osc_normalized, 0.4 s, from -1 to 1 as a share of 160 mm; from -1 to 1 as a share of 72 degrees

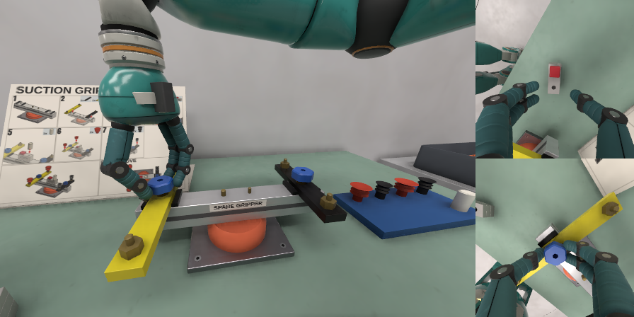R 431 -17 113, 0 0 -100, 62 -79 0, 28, tips 0 -23 146, 12 21 146, -12 22 146. L 381 179 102, 0 0 -100, 95 32 0, 48, tips 0 33 146, 12 -32 147, -12 -32 147. Base. Head -24 20. Camera 193 -38 227, 86 -38 -34, -41 -91 0

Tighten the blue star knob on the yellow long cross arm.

[0.000, 0.000, 0.000, 0.000, -0.001, -0.046, 0.50, 0.000, -0.084, 0.023, 0.000, 0.059, 0.014, 0.000, 0.072, 0.019, 0.000, 0.000, 0.000, 0.000, 0.000, 0.000, 0.23, 0.000, 0.000, 0.000, 0.000, 0.000, 0.000, 0.000, 0.000, 0.000, 0.000, 0.000, 0.000, 0.000, 0.000]
